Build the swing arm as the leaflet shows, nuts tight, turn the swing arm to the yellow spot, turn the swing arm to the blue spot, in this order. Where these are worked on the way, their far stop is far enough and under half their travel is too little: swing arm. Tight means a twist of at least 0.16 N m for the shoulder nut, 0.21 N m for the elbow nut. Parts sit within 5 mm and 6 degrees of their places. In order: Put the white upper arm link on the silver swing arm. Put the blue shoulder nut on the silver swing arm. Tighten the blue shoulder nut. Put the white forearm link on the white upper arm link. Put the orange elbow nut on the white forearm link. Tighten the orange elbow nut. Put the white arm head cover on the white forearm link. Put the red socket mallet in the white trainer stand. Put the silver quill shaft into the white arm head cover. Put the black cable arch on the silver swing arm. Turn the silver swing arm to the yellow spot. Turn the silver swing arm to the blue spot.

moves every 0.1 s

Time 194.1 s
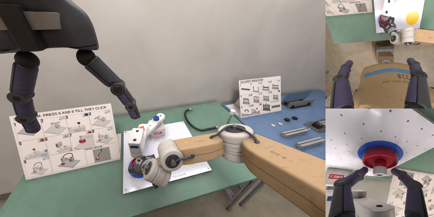C536 R473637331460572557417499444055t500464646i500535647e554573309 L469531287500600500598500522126t500575646i500426647e439473234

R512491481
R515487473
R524482477495505504500
R535479488488512512500e527519492
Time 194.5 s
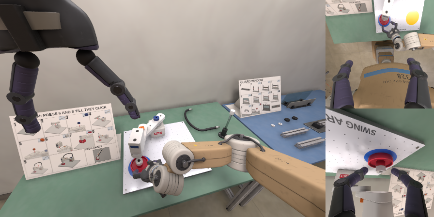C536 R481631322459573555415492447055t500464646i500535647e559581306 L469531287500600500598500522126t500575646i500426647e439473234

R541480503485517516500
R545480515483519517500
R544481522483519516500
R544482525483519516500e561487494
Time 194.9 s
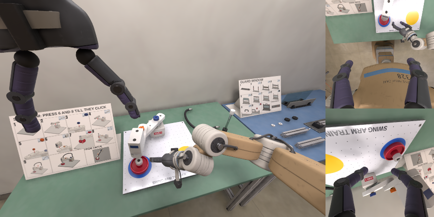C536 R500623329455575549411460478055t500464646i500535647e579581305 L469531287500600500598500521126t500575646i500426647e439473234

R544481527483520517500
R544481527484520518500
R543482526484520518500
R543480525484521518500
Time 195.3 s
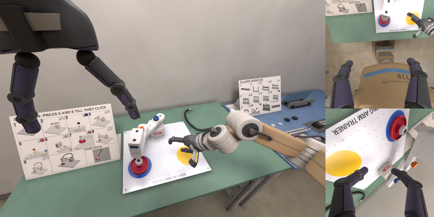C536 R518616340449574545424437516055t500464646i500535647e603575299 L469531287500600500598500522126t500575646i500426647e438473234

R543478524484522518500
R544478523484523518500
R544480523484524518500
R544482523484524519500
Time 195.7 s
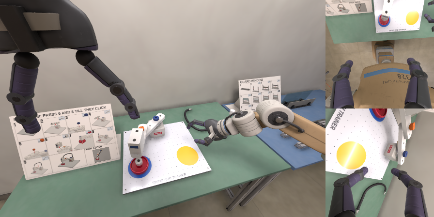C536 R538607351446570546456429555055t500464646i500535647e618568290 L469531287500600500598500522126t500575646i500426647e438473234

R544482523485524519500
R545482521485525519500
R546482519485525520500
R546483518486525520500
